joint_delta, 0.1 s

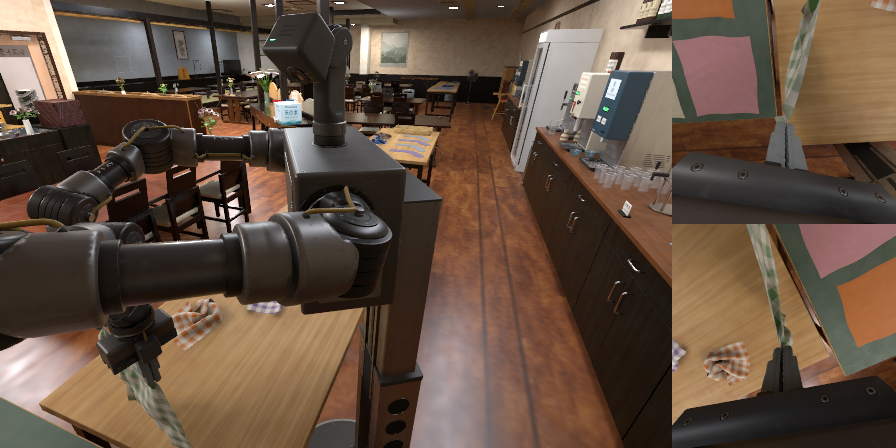R joints 99 -3 -114 70 -70 16 31, 577 -25 294, 0 0 -100, 74 67 0, 2. L joints 102 21 -113 123 -69 -1 143, 420 150 293, 1 0 -100, -74 -67 0, 2. Torso joints 915. Base. Camera 161 645 841, -17 -88 -45, -98 19 0

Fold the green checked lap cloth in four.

R500500500499500500499499 L500500500500500500500498 B500500500
